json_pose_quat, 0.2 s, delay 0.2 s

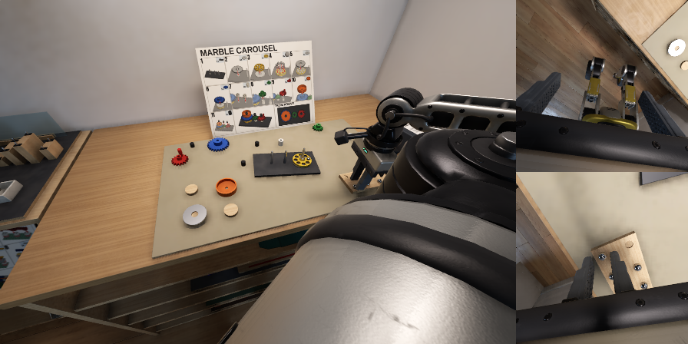R 141 -489 847, 0 0 -100, 75 -67 0, 24. L 317 128 1114, 0 0 -100, 0 -100 0, 110. Base. Head -46 46. Camera 96 -58 1230, 49 -50 -72, -72 -70 0
{"right": {"position": [0.141, -0.489, 0.847], "rotation": [0.001, -0.912, -0.409, 0.000], "gripper": 0.024}, "left": {"position": [0.317, 0.128, 1.114], "rotation": [0.000, 1.000, 0.000, 0.000], "gripper": 0.110}, "base": [0.000, 0.000, 0.000], "head": [-0.797, 0.798]}

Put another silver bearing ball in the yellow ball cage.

{"right": {"position": [0.142, -0.489, 0.832], "rotation": [0.000, -0.912, -0.409, 0.000]}}
